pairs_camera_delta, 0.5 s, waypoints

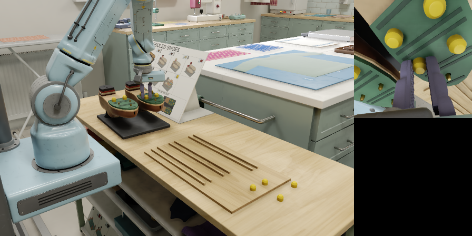R -123 -86 1216, 1 93 37, 99 -6 11, 15. Base. Camera 1258, -1 -93 -37

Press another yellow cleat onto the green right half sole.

position x=+0 y=-1 z=-2 rotation rx=+0.0 ry=+0.0 rz=+0.1 grip=+15 | base forward=+0 left=+0 turn_left=+0.0
